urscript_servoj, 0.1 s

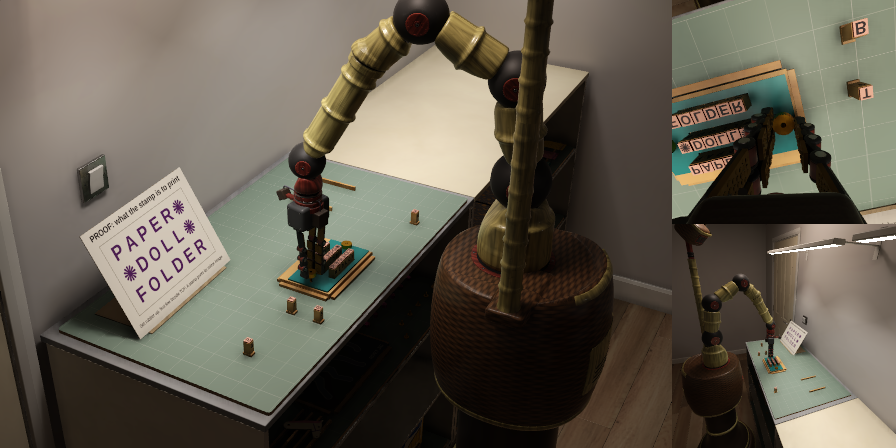R joints -17 7 42 102 0 29 -151, 475 132 980, -1 -1 -100, 21 98 -1, 24. Torso joints 332. Base. Camera -504 1770 2228, 42 -75 -51, -87 -49 0
servoj([-0.2886, 0.1257, 0.7260, 1.7833, -0.0057, 0.5099, -2.6321])
rq_move(210)
set_torso([0.332])
set_base([0.000, 0.000, 0.0000])

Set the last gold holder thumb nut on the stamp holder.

servoj([-0.2890, 0.1289, 0.7290, 1.7829, -0.0060, 0.5038, -2.6316])
rq_move(221)
